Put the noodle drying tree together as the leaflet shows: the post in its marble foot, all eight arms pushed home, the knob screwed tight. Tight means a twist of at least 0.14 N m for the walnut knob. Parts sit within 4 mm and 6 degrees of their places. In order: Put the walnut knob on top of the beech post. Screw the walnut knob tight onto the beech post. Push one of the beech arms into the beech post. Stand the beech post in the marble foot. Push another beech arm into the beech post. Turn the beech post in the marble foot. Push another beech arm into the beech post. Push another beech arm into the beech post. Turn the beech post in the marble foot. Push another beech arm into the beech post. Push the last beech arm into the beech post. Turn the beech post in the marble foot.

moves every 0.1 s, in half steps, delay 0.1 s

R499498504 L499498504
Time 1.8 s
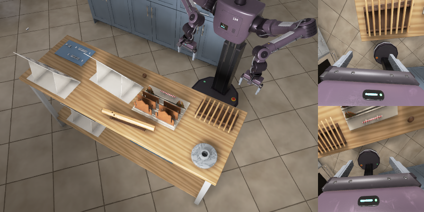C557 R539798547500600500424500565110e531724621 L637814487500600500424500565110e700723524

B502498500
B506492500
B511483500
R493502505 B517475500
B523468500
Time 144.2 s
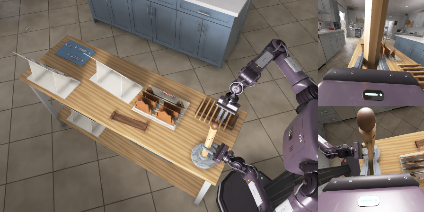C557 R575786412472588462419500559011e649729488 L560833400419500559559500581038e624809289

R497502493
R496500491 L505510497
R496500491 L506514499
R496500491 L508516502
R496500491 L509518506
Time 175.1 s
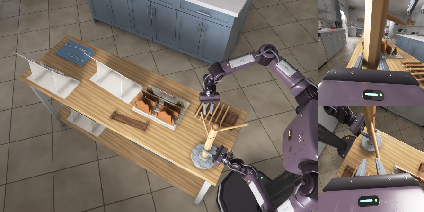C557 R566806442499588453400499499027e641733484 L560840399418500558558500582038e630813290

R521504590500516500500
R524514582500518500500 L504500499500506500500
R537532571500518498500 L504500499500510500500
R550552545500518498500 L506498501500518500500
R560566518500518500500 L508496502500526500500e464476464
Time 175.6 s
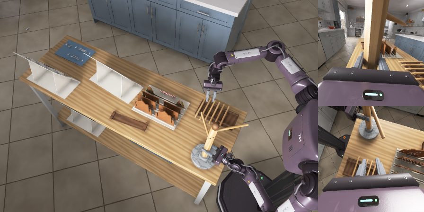C557 R575814463492588453401500516027e654736491 L560840399421500562562500579038e629811288

R560574506502516500500 L508494502500534500500
R556576505502516500500 L506492501502538500500
R554574505500518500500 L505492503502538500500
R556574507500518500500 L505492503500536502500
R559574510500518500500 L507492504500538502500
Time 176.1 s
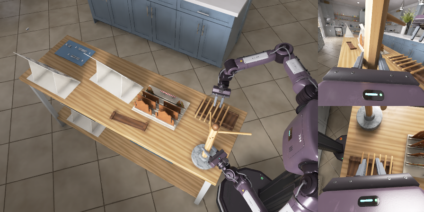C557 R590835465485588455405500532027e671745495 L562840400445501584584500555038e619803278

R563574511500518502500 L505490503502538502500
R563574512500516502500 L506490501502536500500
R561576512500516500500 L506490499502536500500
R548578503500516500500 L508488502502536500500
R531580496500512500500e486514499 L506488501500536502500
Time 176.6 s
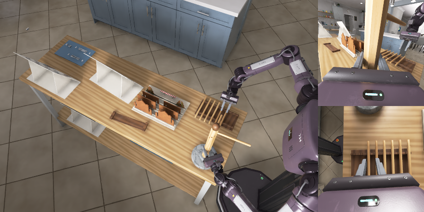C557 R606857468478588458412500547027e682749496 L564840401477500597597500523038e610795276

R510576482500506500500 L506486501500536502500
R493566472 L504486499502536500500
R491552472 L508486502502538500500
R494536480 L508484502502534500500
R498518489 L508484502502520500500
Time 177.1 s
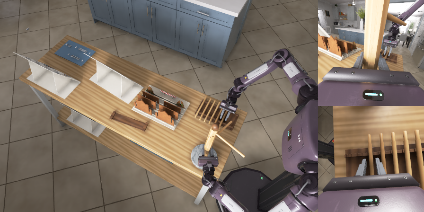C557 R605875463477588458413500549027e672755495 L565839400511501599599500489038e600790281

hold
R505496497
L504492499
hold
hold
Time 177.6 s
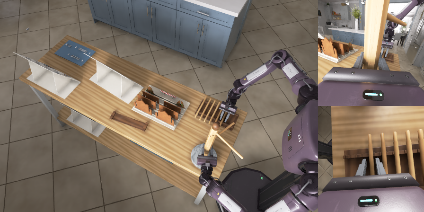C557 R605875462477588458413500549027e672756495 L565838401514501599599500486038e599789282

R500498498
R500498498
hold
hold
L506496499502516500500
L511496498502532500500
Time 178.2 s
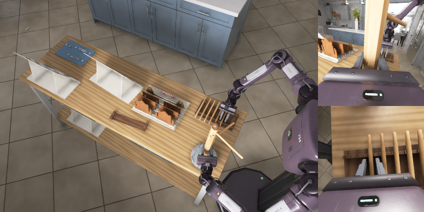C557 R605875462477588458413500549027e672756494 L565838401518500598598500482038e598789283

L511498498500538500500
L507498497500538500500
L507498495500538500500
L507496493500536500500
L505496493500528500500
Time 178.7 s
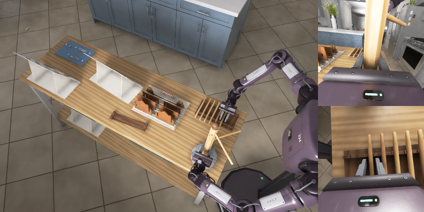C557 R605875462477588458413500549027e672756494 L567838400551500586586500449038e588783299

L503496495500520500500
L503500495
L505504495
L505508497
L505512497
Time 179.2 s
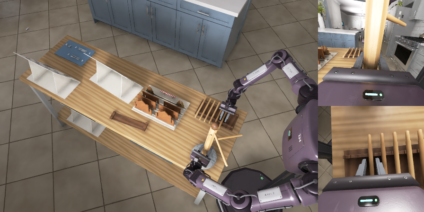C557 R605875462476588458413500549027e672756494 L567838400557500582582500443038e586782305

hold
L505514497
hold
hold
R498498500500500500493 L505514497498496502500
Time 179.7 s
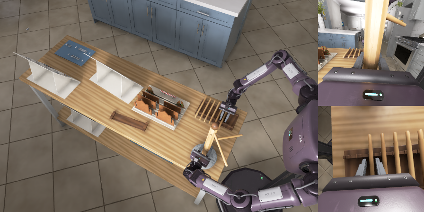C557 R605875462477588458413500549027e671756494 L567838400558499582582500442038e586782305

R496498499500500500473 L504512499498492502500
hold
L503500496500498500500
R504496499
hold
